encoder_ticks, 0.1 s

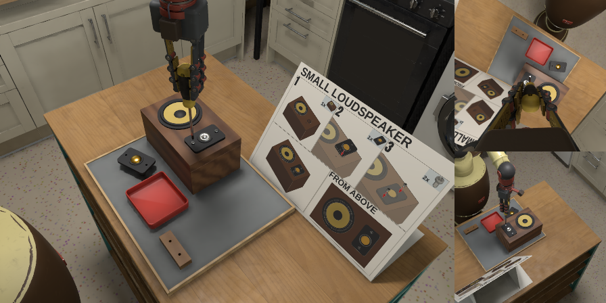R joints 15 3 22 89 0 66 147, 555 -137 310, 0 0 -100, -32 95 0, 30. Torso joints 255. Camera 120 -608 803, 52 43 -74, 64 -77 0
2215,2079,2295,3060,2047,2803,3718,30,255

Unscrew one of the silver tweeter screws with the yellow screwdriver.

2216,2079,2294,3060,2047,2803,3717,21,255
